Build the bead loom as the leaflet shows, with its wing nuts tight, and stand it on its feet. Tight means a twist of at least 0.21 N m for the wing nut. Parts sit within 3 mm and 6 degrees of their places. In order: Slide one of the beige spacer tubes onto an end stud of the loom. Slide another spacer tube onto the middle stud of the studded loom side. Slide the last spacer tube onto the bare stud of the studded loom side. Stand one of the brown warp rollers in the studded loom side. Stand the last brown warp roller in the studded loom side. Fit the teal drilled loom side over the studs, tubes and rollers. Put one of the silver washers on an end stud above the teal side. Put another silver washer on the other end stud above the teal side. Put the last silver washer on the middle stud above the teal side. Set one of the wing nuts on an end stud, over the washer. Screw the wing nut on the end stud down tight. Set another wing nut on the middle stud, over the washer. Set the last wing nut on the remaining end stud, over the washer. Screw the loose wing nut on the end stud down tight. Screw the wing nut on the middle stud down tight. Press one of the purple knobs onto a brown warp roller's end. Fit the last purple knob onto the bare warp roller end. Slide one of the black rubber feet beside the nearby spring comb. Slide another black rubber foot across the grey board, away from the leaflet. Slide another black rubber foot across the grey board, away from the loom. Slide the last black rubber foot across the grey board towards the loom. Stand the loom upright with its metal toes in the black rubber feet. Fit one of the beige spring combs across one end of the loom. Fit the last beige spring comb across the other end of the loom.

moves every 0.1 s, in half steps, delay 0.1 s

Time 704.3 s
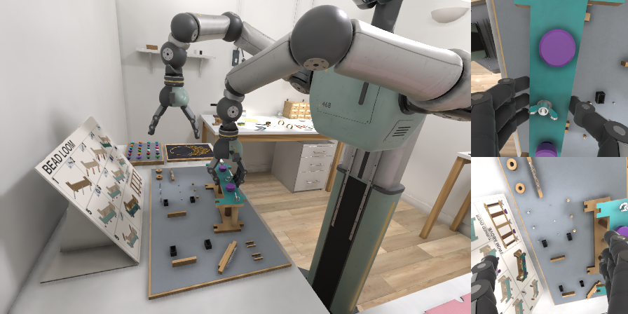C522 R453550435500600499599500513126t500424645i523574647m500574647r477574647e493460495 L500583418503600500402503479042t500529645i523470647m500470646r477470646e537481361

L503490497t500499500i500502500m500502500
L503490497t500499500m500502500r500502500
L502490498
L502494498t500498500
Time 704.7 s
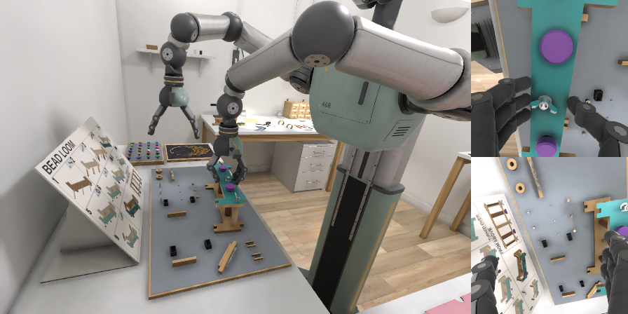C522 R453550434500600499599500513126t500424645i523574647m500574647r477574647e493460495 L500581418503600500402503479043t500530644i523470646m500470646r477470646e537479361

Li500501500
hold
Lt500501500
Li500499500m500500501r500499500
L504500501499500504500t500503500i500497500m500498500r500497500
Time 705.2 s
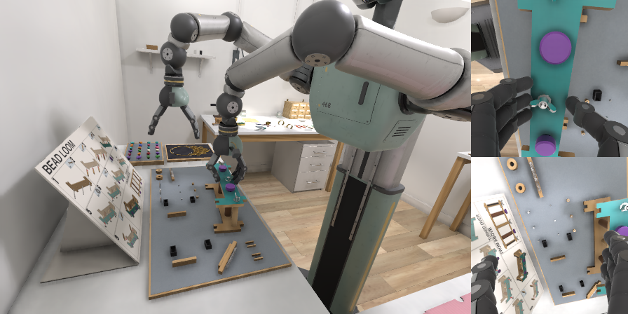C522 R453550434500600499599500513126t500424645i523574647m500574647r477574647e493460495 L500581418504600500402504479041t500530644i523471646m500471646r477471646e537479361

L504500501498500509500t500507500i500494500m500494500r500494500
L504502501t500509500i500492500m500492500r500492500
L504506501i500493500m500493500
L504514501t500505500e497504507
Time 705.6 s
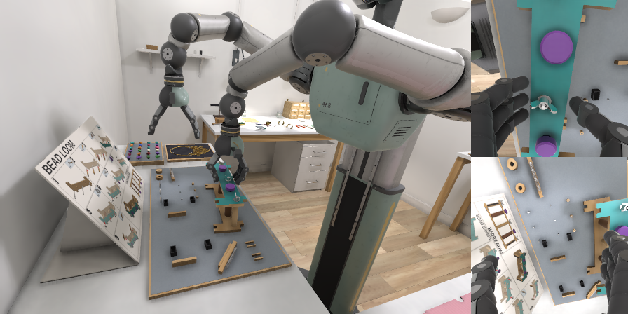C522 R453549434500600499599500513126t500424645i523574647m500574647r477574647e493460495 L500582418500600499402500479055t500537644i523464646m500464647r477464646e537479361

L504518501
L504518499
L502516500
hold
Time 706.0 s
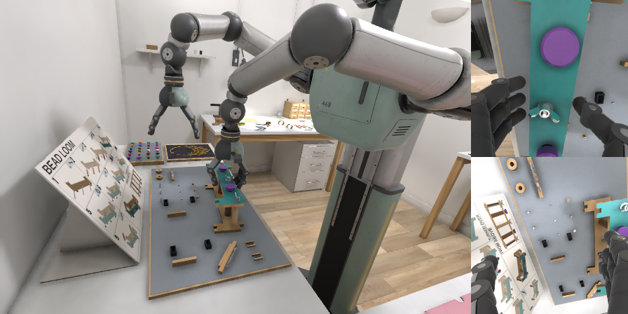C522 R453550435500600499599500513126t500424645i523574647m500574647r477574647e493460495 L501586418500600499402500479059t500539644i523462646m500462646r477463646e537481362

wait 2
Lt500497500i500503500m500503500r500503500
Lt500495500i500505500m500505500r500505500
hold
Lt500496500i500505500m500505500r500504500
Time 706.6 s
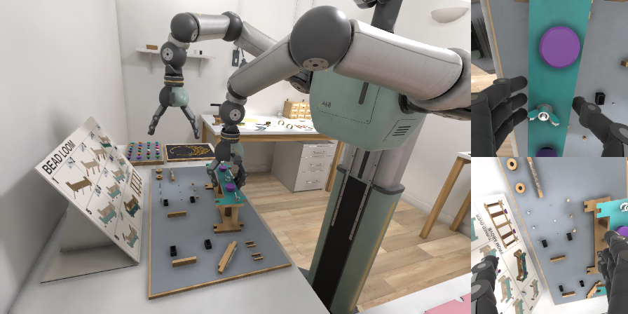C522 R453550434500600499599500513126t500424645i523574647m500574647r477574647e493460495 L500586418500600499402500479052t500536644i523466646m500466646r477466646e537481362

Lt500496500i500505500m500505500r500504500
Lt500496500i500505500m500505500r500504500
Lt500499500i500500501m500500501r500500501
Lt500496500i500502500m500502500r500502500
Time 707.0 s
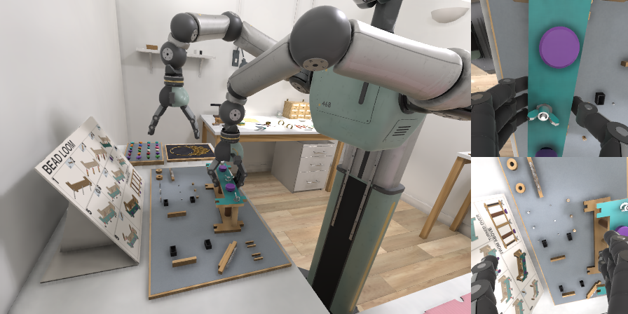C522 R453550434500600499599500513126t500424645i523574647m500574647r477574647e493460495 L500586418500600499402500479043t500531645i523471647m500471647r477470646e537481362

Lt500499500r500501500
L504500499r500501500
Lt500493499i500504499m500505499r500504500
Lt500499500i500501500m500501500r500501500
Lt500498500i500501500m500501500r500501500
Lt500494499i500503500m500503500r500503500
Lt500492498i500504499m500504499r500504499
Lt500494499
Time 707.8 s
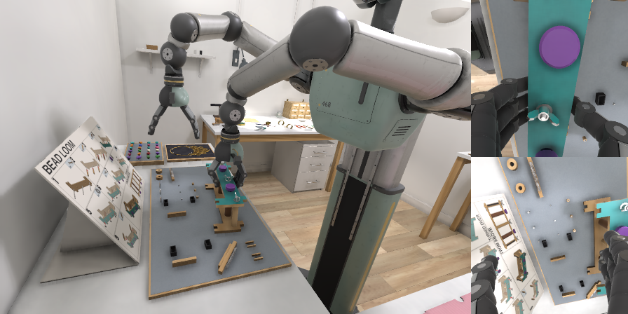C522 R453550434500600499599500513126t500424645i523574647m500574647r477574647e493460495 L500586418500600499402500479039t500530645i523473646m500473647r477472646e537481362

Li500503500r500502500
Lt500499500i500502500m500502500
Lr500501500
Lt500500501
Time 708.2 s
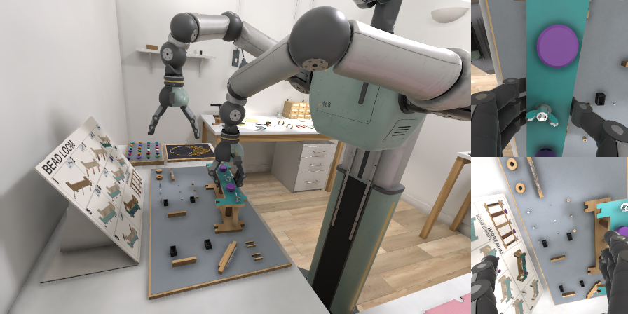C522 R453550434500600499599500513126t500424645i523574647m500574647r477574647e493460495 L500586418500600499402499479033t500526644i523475647m500475646r477474647e537481362

Lm500501500
hold
hold
Lt500501500i500498500m500497500r500498500
